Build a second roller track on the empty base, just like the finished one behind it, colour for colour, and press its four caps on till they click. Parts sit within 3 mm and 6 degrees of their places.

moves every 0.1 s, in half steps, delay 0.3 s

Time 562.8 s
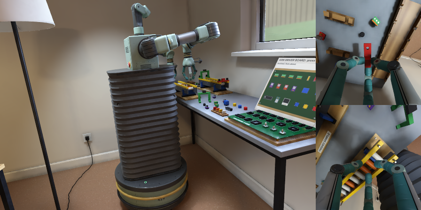C514 R555554646505600502413506452032t500476647i521512647m479512646e579479584 L527565774501600500452501412014t500513646i514492646m487492646e457496768

R531494345497456503500 L523452353500456500500
R531496343497456503500 L523460351500456500500e575476495
R531498345497456503500 L524466349498456499500t500494497i493505497m506504497
R533500344497456503500e430490345 L524472349498456499500
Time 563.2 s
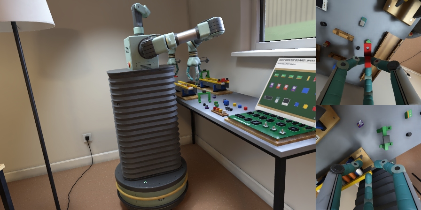C514 R561552623503600502425504434032t500476647i521512647m479512646e578476559 L531555753501600501470501405013t500513646i514492646m488492646e461494768

R533502344497456503500 L524476347498456499500
R531506345499460502500 L524480347498456501500m505503497
R531510345498464501500 L523484345498456501500t500495497i494505496
R530518356498470501500 L523486345498456501500
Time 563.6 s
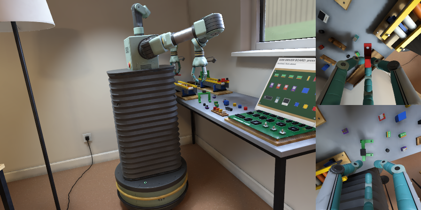C514 R566552599502600501442502418032t500476647i521512647m479512646e570475534 L535550731502600501493501400014t500513646i514492647m488492646e472491767

R525528375498476501500 L524488347499456498500
R517528409498482501500 L524490347499456498500t500492496i491506495m508505496
R510522444 L524492347499456498500t500490495i488507493m510506494
L526494346498454499500t500489495i487508493m511507494
